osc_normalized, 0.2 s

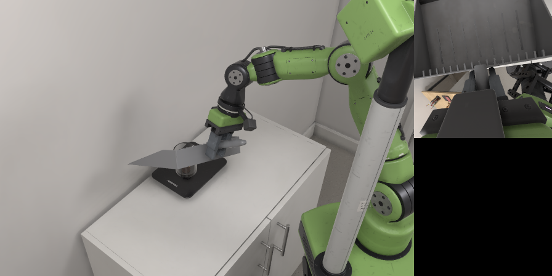R 248 396 288, -23 29 -93, 53 -76 -37, 26. Camera -602 514 1128, 73 -8 -68, -11 -99 0

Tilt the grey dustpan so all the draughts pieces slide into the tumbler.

[-0.090, -0.094, -0.132, 0.159, -0.149, -0.002, 1.00]
